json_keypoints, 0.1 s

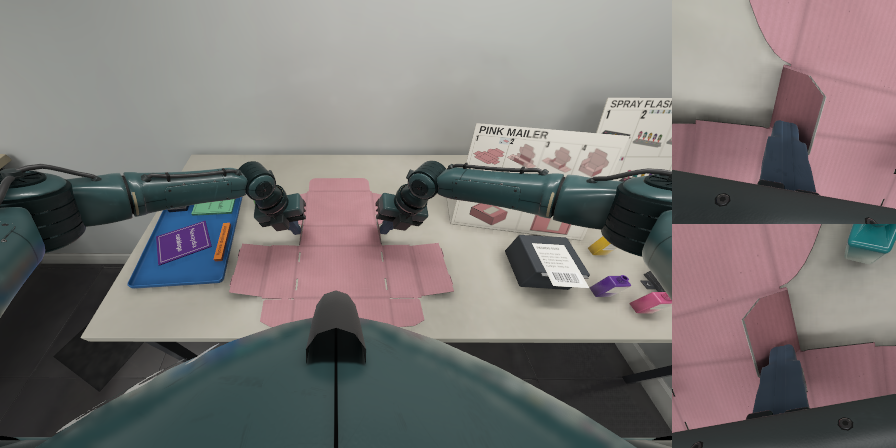R 540 -129 60, 17 26 -95, 1 -97 -26, 0. L 539 106 60, 17 -25 -95, 1 -97 26, 0. Base. Head 0 50. Camera 106 0 597, 64 0 -77, 0 -100 0
{"right": {"points": [519.7, -159.6, 174.4, 539.9, -119.2, 62.8, 540.1, -138.5, 57.6]}, "left": {"points": [518.1, 136.4, 174.0, 539.1, 96.6, 62.3, 538.9, 115.9, 57.2]}, "base": [0.0, 0.0, 0.000], "head": [0.000, 0.872]}

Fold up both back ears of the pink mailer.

{"right": {"points": [520.1, -133.0, 159.7, 540.4, -92.6, 48.1, 540.5, -111.9, 42.9]}, "left": {"points": [517.8, 109.6, 160.0, 538.9, 70.0, 48.3, 538.7, 89.3, 43.2]}, "base": [-0.1, -0.2, 0.000], "head": [0.002, 0.872]}
